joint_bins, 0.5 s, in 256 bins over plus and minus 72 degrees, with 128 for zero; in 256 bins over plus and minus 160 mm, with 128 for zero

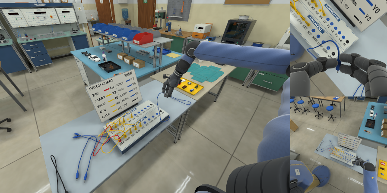R joints 104 72 -105 109 -68 9 153, 727 -452 215, 22 28 -94, 90 -42 8, 3, tips 0 -14 159, 15 10 159, -15 13 161. Torso joints 722. Base. Head -23 38. Camera 135 -42 750, 72 -30 -62, -39 -92 0

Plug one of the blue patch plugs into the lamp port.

105 148 130 138 191 143 131 0 128 128 128 128 128 128 128 128 128 128 128 128 128 128 128
